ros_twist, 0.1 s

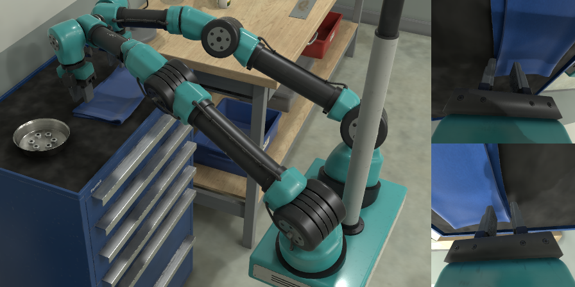R 830 -170 159, -4 0 -100, 99 10 -4, 29. L 792 60 166, -18 -2 -98, -98 -10 18, 29. Camera -277 1285 1201, 36 -71 -60, -88 -47 2

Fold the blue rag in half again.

right_twist: {linear: {x: 0.079, y: 0.010, z: 0.058}, angular: {x: 0.03, y: -0.41, z: 0.00}}
right_gripper: {position: 0.032}
left_twist: {linear: {x: 0.081, y: 0.011, z: 0.065}, angular: {x: 0.10, y: -0.48, z: 0.01}}
left_gripper: {position: 0.032}
